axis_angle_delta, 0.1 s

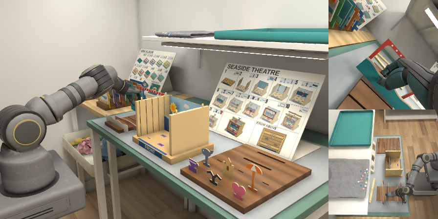R 603 348 73, 23 0 -97, 97 1 23, 0, tips 13 37 103, 18 48 105, 3 48 105. Base. Camera -33 -779 445, 55 78 -29, 81 -58 -2

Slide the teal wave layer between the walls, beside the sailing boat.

position: 0.0 0.0 1.4; thumb: 0.0 1.1 -0.5; index: -0.1 -0.9 -0.3; middle: 0.0 -0.4 -0.2
